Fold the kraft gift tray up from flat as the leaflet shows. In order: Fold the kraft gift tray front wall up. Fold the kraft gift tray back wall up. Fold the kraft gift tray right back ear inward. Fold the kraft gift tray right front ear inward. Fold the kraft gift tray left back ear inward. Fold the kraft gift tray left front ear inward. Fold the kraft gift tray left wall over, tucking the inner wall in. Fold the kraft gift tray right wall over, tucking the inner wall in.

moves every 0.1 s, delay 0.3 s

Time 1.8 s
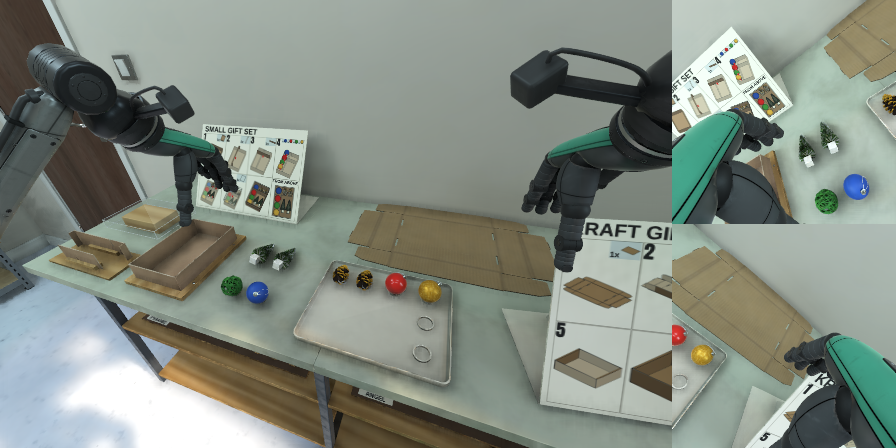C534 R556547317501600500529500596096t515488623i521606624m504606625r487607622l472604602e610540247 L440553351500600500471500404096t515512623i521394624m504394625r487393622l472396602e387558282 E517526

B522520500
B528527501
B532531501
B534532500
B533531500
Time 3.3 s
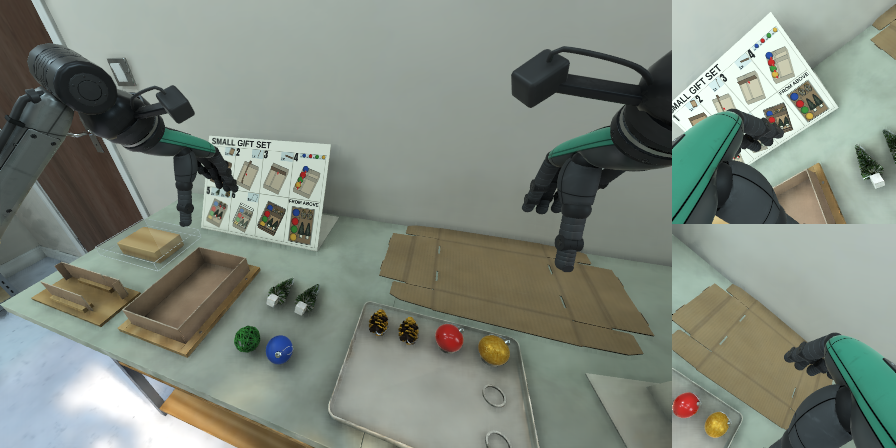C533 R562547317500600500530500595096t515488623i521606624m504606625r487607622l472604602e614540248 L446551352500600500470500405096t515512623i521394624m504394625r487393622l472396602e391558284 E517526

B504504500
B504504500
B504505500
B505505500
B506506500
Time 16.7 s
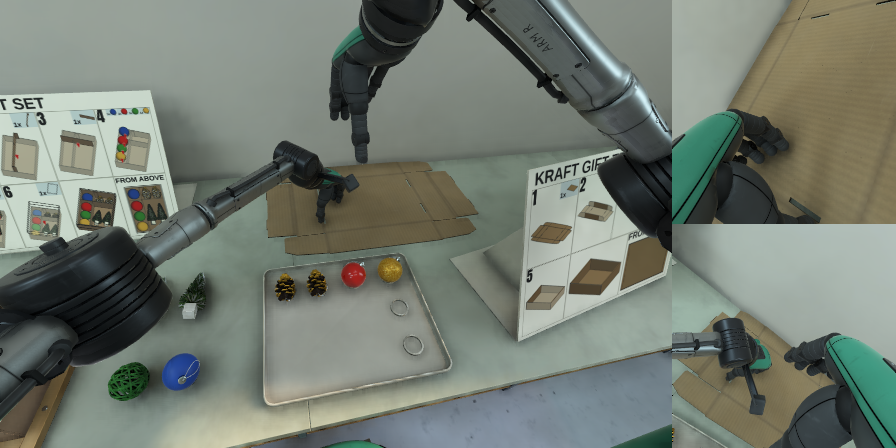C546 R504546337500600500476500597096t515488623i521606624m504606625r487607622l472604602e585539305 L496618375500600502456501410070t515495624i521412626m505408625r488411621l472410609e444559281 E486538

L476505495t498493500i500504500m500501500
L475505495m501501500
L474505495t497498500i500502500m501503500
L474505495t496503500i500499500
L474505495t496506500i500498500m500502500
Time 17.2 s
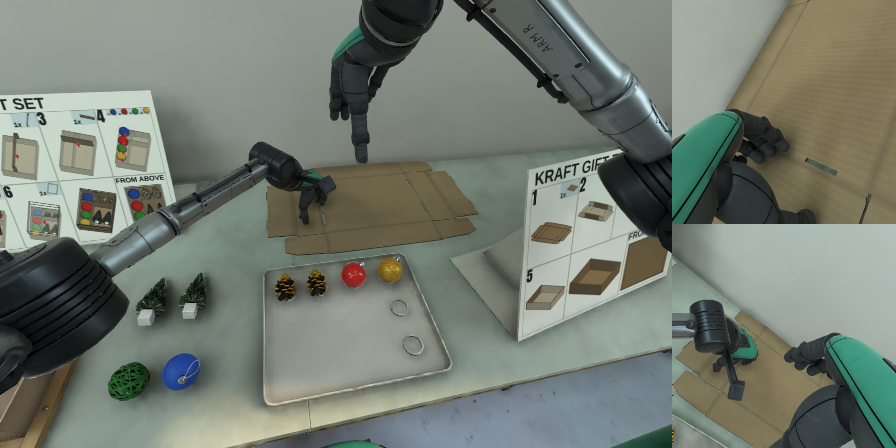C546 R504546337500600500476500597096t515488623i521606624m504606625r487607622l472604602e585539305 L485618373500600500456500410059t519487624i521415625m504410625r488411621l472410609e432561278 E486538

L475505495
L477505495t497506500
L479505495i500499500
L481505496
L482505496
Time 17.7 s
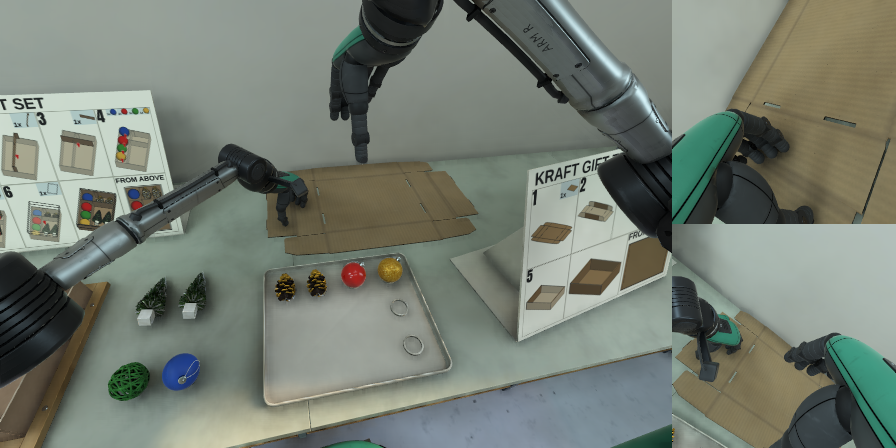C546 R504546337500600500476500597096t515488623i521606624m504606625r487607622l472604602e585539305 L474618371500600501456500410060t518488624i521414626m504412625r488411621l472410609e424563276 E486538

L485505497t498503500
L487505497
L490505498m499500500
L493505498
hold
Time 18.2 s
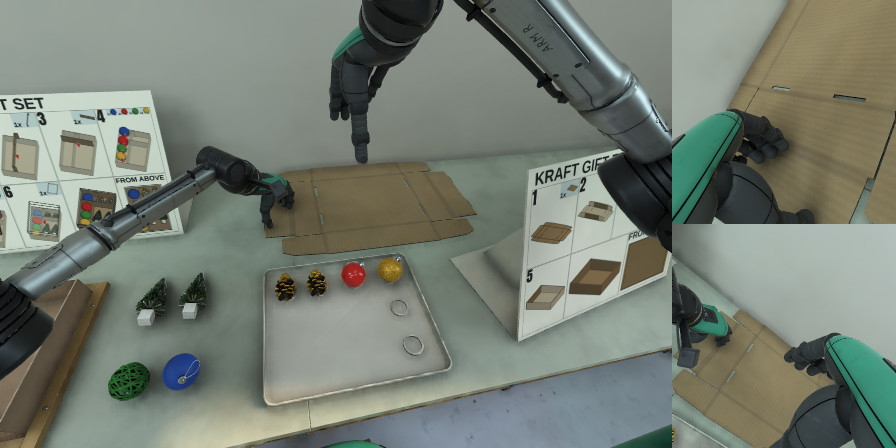C546 R504546337500600500476500597096t515488623i521606624m504606625r487607622l472604602e585539305 L466618369500600501456501410063t517490624i521413625m504412625r488411621l472410609e418564273 E486538

L496505499
hold
L497505499
hold
Ri499500500m500496500
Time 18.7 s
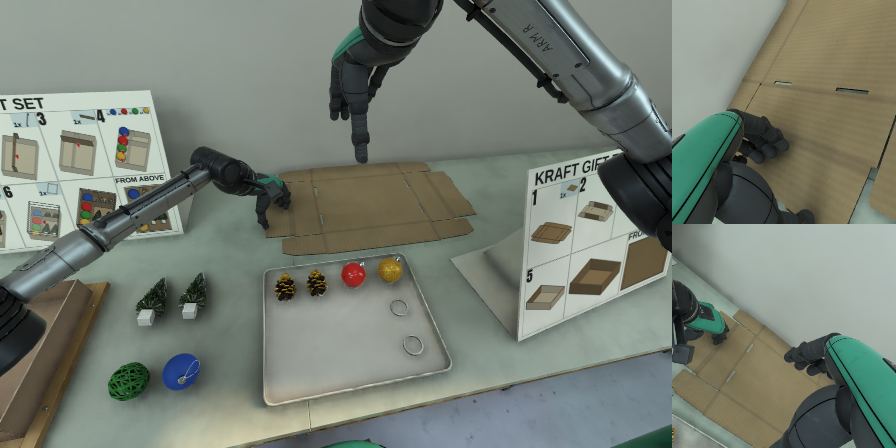C546 R504546337500600500476500597096t515488623i521606624m504606625r487607622l472604602e585539305 L464618369500600501456500410063t517491624i521413625m504412625r488411621l472410609e416564272 E486538

Ri497500500m500476497r500484501l500495502
Ri496500500m501450480r500456492l502471507
Ri495500500m502446456r502438465l506443491
Rm502467457r503454448l507443463
Rm501489475l504469455
Rm500498493l501493468
Rm500499495l500500490
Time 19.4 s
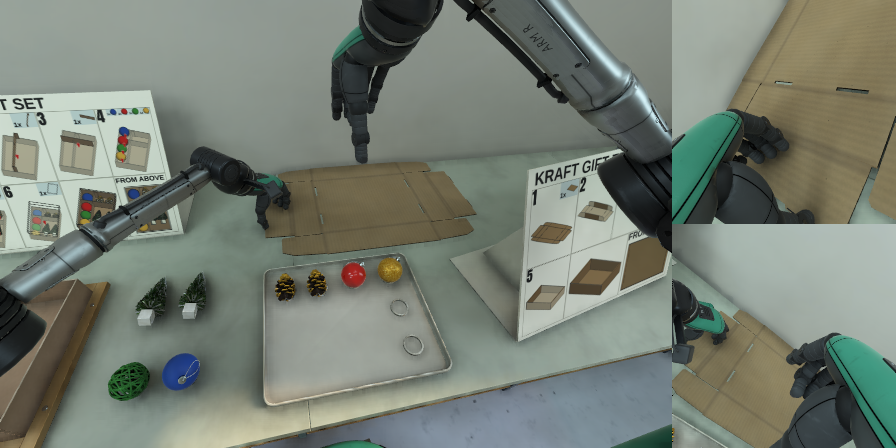C546 R504546337500600500476500597074t515488623i516605624m505548593r489548600l476556602e585539305 L464618369500600501456500410063t517491624i521413625m504412625r488411621l472410609e416564272 E486538

Rr500501496l501500495
hold
R501502501t500501500r500500498l500500498 L499503499
R503505502r500500499e507499497 L500500500500501500500t498503501i500499500m500500501
R507510503501500500500t500503501i500497501 L504494500500503500500t498505500i500498500m500498500r500499500l500499499
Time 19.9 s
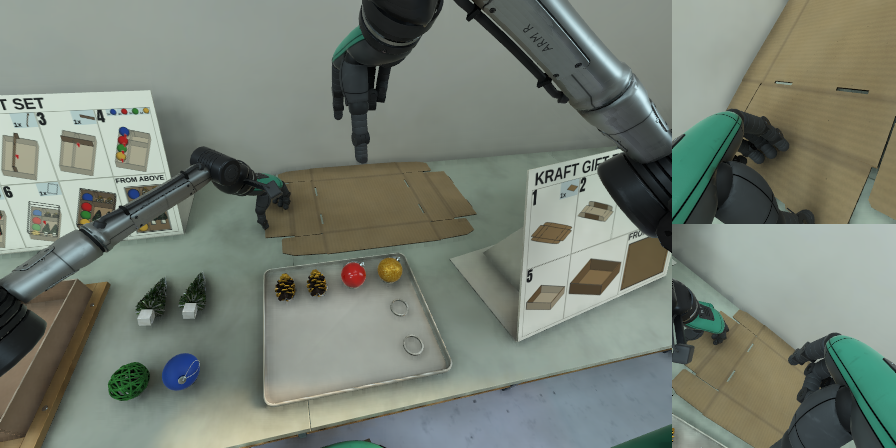C546 R504546337500600500476500597072t515488623i515605624m506544575r490540568l479539561e585539305 L464618369500600501456500410063t517491624i521413625m504412625r488411621l472410609e416564272 E486538

R511516505t500502501 L508488501500505500500m500498500l500498499
R515522506501500501500t500505501i500495501 L511487502501506500500t499504500i500497500m500497500r500497500l500496499
R518527507502500501500i500496501l500501500 L512493501501508500500t500503500i500497500
R518529508t500506500i500494500 L513497500501509501500t500504500i500496500m500496500r500496500l499495498
R516530509502500500500t500505501i500493501r500500499 L513499501501510501500
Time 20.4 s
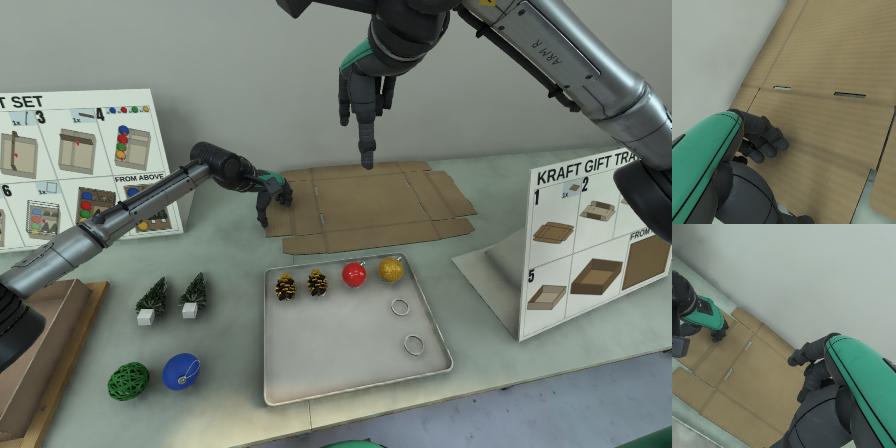C546 R508551338500600501476499597068t515490624i515603625m506544574r490540566l479539560e592541300 L467614369500600501451500413070t515496624i521411626m504410625r488410621l473411609e418562273 E486538

R515530510502501500500t500516502i500483502m500500497r500500497l501500498 L512500501501511500500t500504500i500496500m500496500r500496500l500497499
R514531510502501501500t500504500i500497500m501500500r499500500l501500500 L511500501502511500500
R512533509502500501500t500500499i500499499m500500501r500500501 L512500501502511501500t500503500i500497500m500496500r500497500l500497499
R510535508503500500500t500497498i500502497l500500501 L513500501502510501500t500502500
R508535508503500500500t500501498i500497494 L513500502502510501500t500503500i500497500m500496500r500496500l500497499
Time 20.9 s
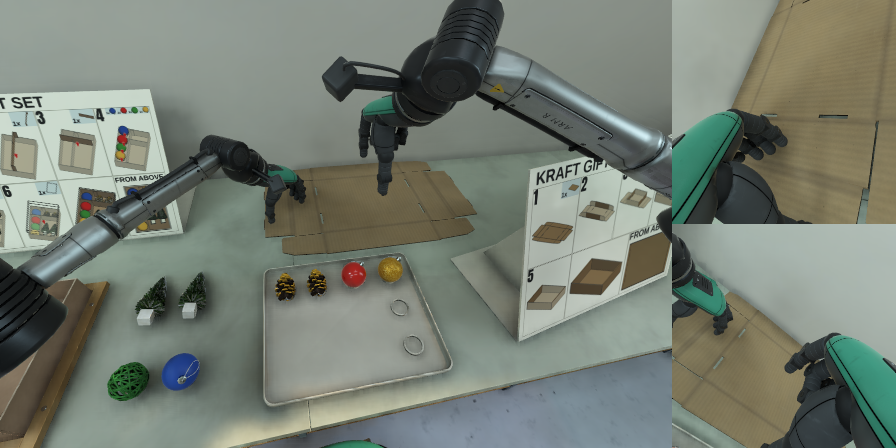C546 R517568343499600504476496597047t515504626i515588627m506544573r490540565l479539558e602546292 L473613369499600503436502423081t515501624i521405626m504405625r488404622l472404606e422562275 E486538

R507534507503500501500t500504496i500496492 L513500502501510501500t500503500r500497500
R506534507503500501500t500506493i500496493 L514501502501510501500t500504500i500496500m501497500r500496500l500497498
R505534508503500501500t500505493i500496492 L515502503502510501500l500498499
R505533508t499505491i500495493 L515502504502510501500t500503500i500497500m500497500r500497500l500497499
R503531507502500501500t500505491i501496492 L514502503502509501500e520491506
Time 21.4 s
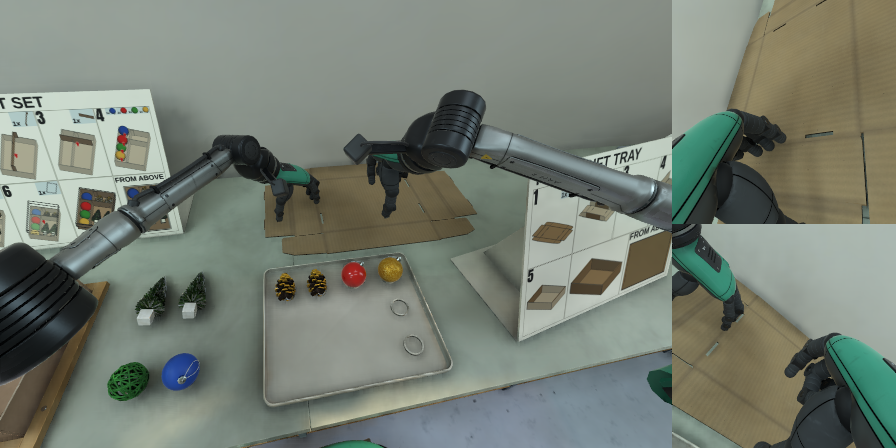C546 R522586348498600509476491597044t516505622i515585619m506544574r490540566l479539559e607551285 L480614370498600506422502437091t515506624i521400626m504400625r488400622l472400605e430561278 E486538

R501524504502500501500t500505492i501496495 L511502502502507501500m500498500r500498500
R500514502502500500500t501505495 L507501501501504501500
R499508501t500505500i500495499m500500499r500500499 L504500500
Rt501502499i500499500m500499500r499500500
Rt500504499i500496499m500500499r500500499l500500499
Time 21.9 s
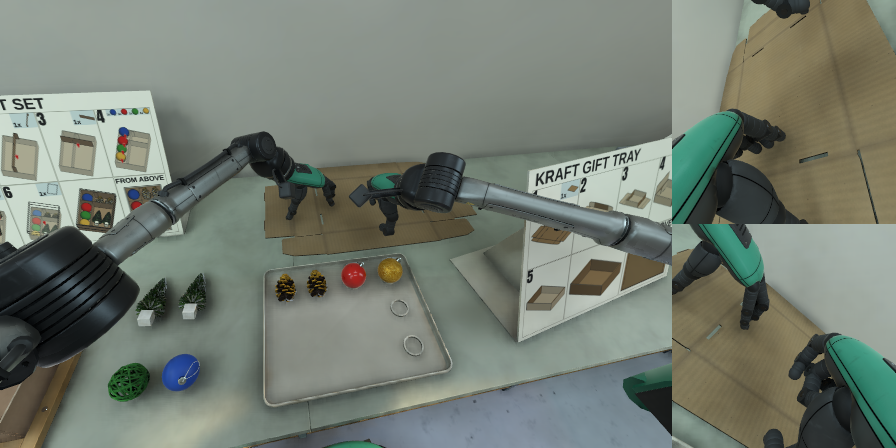C546 R523603352497599513476487596031t516514608i516578608m506544574r490540566l479539559e607555283 L487615372497599510413502451096t515510624i521398626m504397625r488396622l472399604e440558280 E486538

Rt500499498i500502500m500500501r500500501l500499500
Rt500499499
Rl500500501
hold
R504500501500501500500 L500500500500501500500e498497501
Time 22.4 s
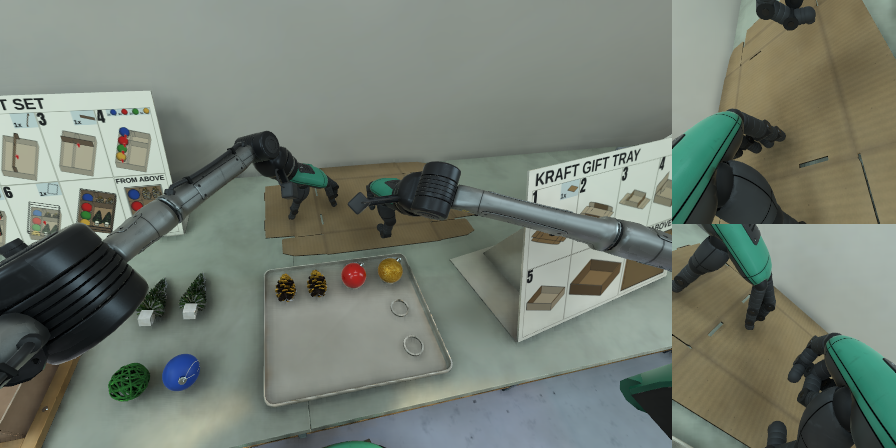C546 R523604352497599513476486596026t516518607i516575607m506543574r490540566l479539559e607555284 L488615372497599510413502451096t515509624i521399626m504397625r488396622l472399604e440558280 E486538

R509500502500503500500m500500499r500500499
R517500503500506500500 L501501500
R524501504500508500500 L502500500e502496501
R528504504500509500500 L503501500
R529505504500509500500 L503501500500500501500
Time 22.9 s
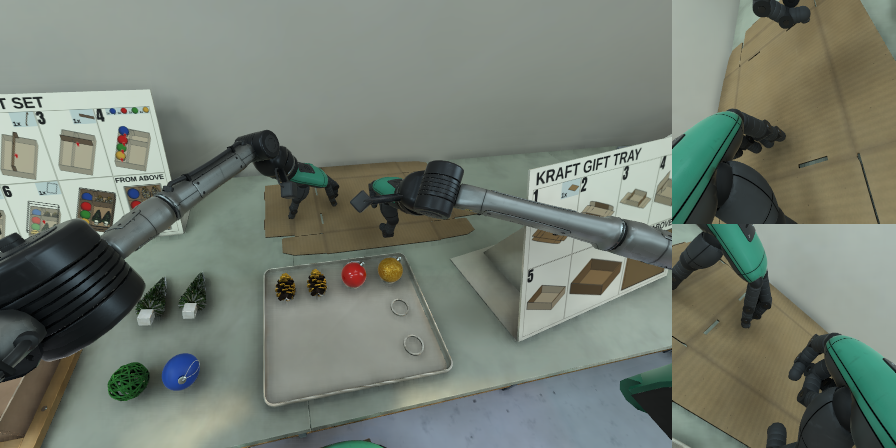C546 R526604353498599513479486597028t516517606i516577607m506544574r490540566l478539560e609554282 L488615372497599510412502452096t515510624i521399626m504397625r488396622l472399604e440557281 E486538

R525506504500509500500 L504502499
R521506503500509500500 L503501500e503495502
R517507502499508500500 L502501500
R514509501499507500500 L502500501500499501500
R510513500500506500500 L503501500
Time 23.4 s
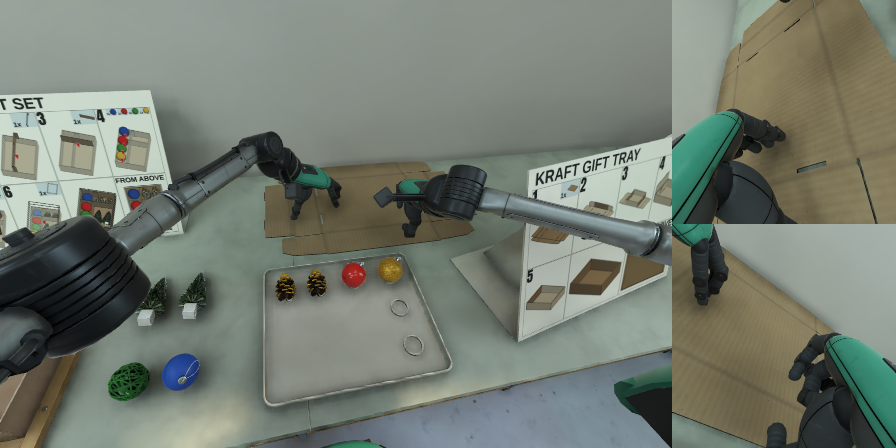C546 R540606355499599514496486599028t516517606i516577607m506543574r490540566l478539560e613551277 L490616373496599509412501452096t515510624i521399626m504397625r488396622l472399604e442555281 E486538

R507518500500505500500 L504501500
R504521499500504500500 L503501500
R503521498500504500500 L502501500499500500500
R502516498 L501500500
R502510499
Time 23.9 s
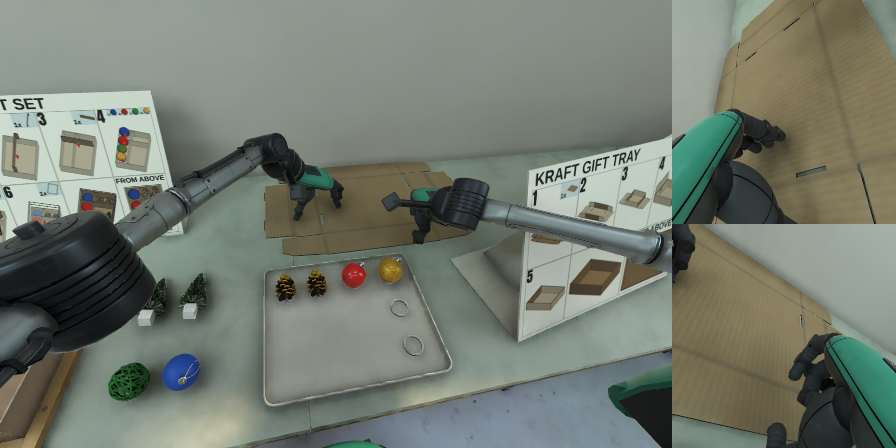C546 R546614356501599513507487599028t516517606i516577607m506543574r490540566l478539560e613553277 L491617373495599509413501451096t515510624i521399626m504397625r488396622l472399604e444555282 E486538

R501505499
hold
hold
hold
L500502500
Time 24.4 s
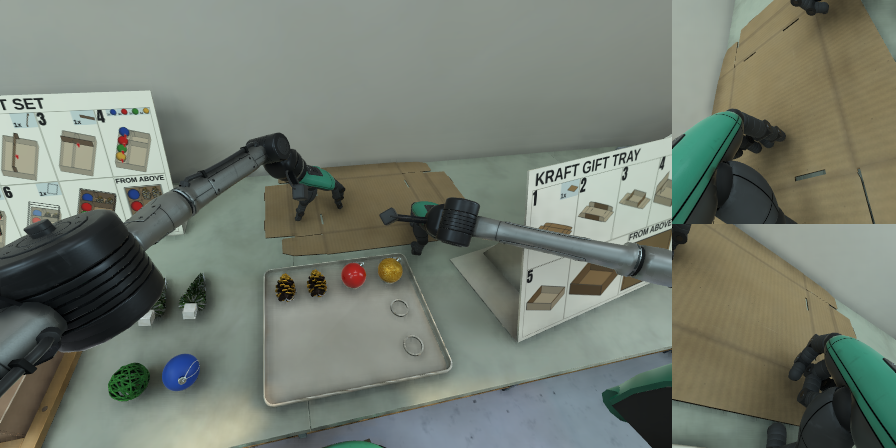C546 R547620355501599513510487599028t516517606i516577607m506543574r490540566l478539560e613555277 L492617373495600508413500451096t515510624i521399626m504397625r488396622l472399604e445554282 E486538

L500505500
L501508500
L500509500
L499510499i500497499
Lm499498501
L499508500499500502500t501500500i500497499
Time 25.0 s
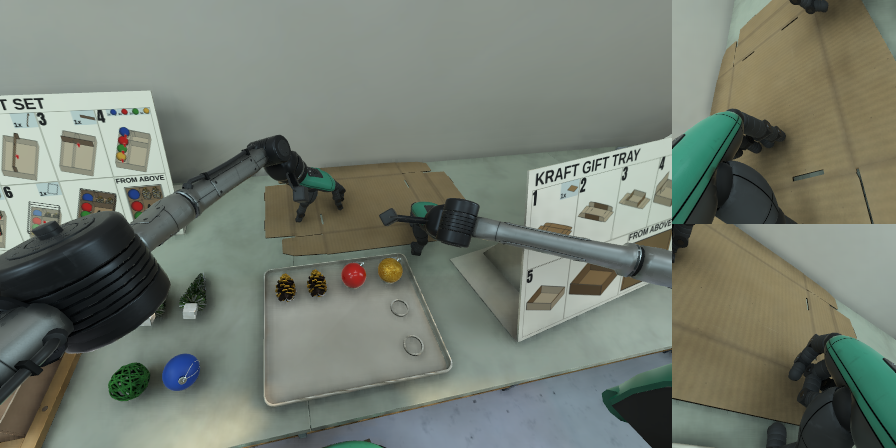C546 R547620355501599513510487599028t516517606i516577607m506543574r490540566l478539560e613555277 L492618373496600509413501451096t515510624i521399626m504398625r488396622l472399604e448555282 E486538

Li500497499
Li500497499
Lm499497501
Lt501498500m499496501
hold
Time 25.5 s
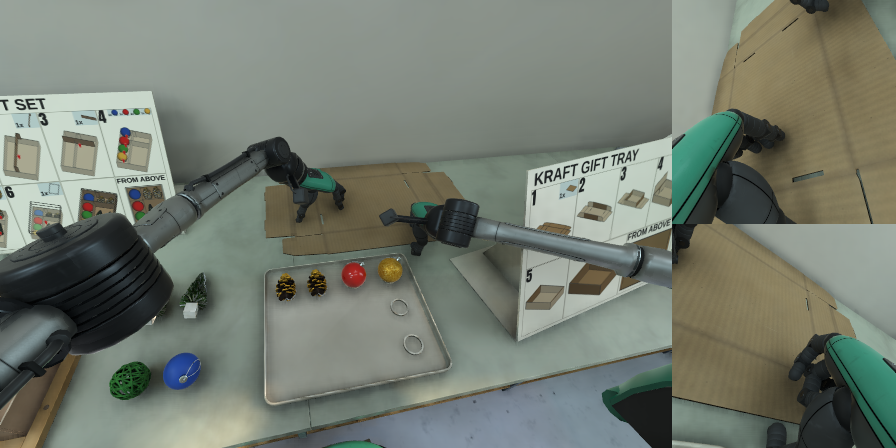C546 R547620356501599513510487599028t516517606i516577607m506543574r490540566l478539560e613555277 L492619374497599510413502452096t515511623i521397625m504398625r488396622l472399604e447555282 E486538

L499508499498500502500i500501500m499495501
hold
hold
R500501502 Lt501498500m499495501
R500502503 Lt501496501
